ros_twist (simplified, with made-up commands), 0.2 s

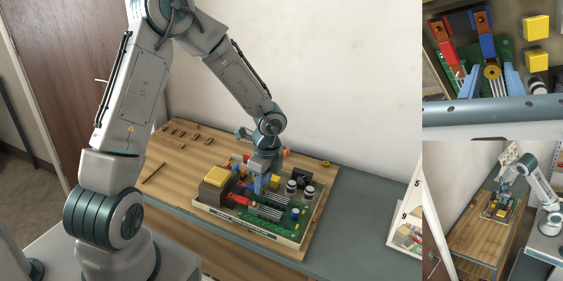R 464 -129 75, 0 0 -100, 100 -6 0, 34. Base. Camera -158 -390 702, 67 47 -57, 56 -83 -2

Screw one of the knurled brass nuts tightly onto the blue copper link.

twist: {linear: {x: -0.001, y: 0.000, z: -0.001}, angular: {x: 0.00, y: -0.01, z: 2.21}}
gripper: {position: 0.034}
cmd_vel: {linear: {x: 0.000, y: 0.000}, angular: {z: 0.00}}
